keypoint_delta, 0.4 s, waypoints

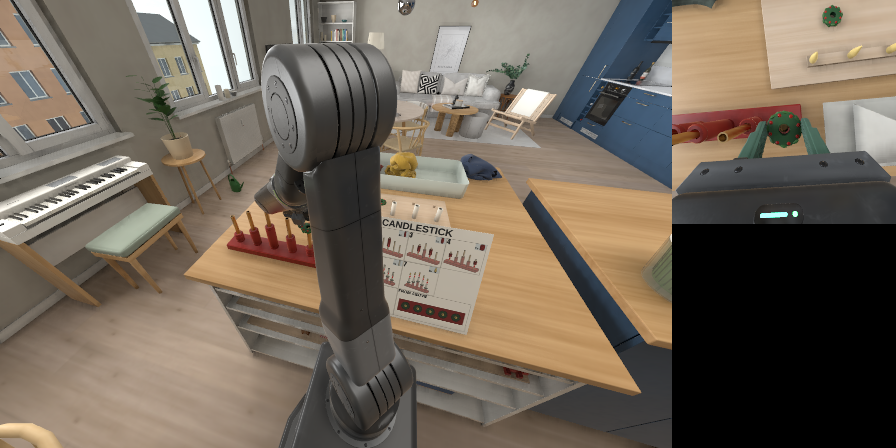R -93 493 576, 9 94 33, 96 0 -26, 48. Base. Head 15 40. Camera 666, 0 64 76, 100 0 0

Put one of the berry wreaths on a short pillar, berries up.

R500509500508500498493500502 B500500500 E499500
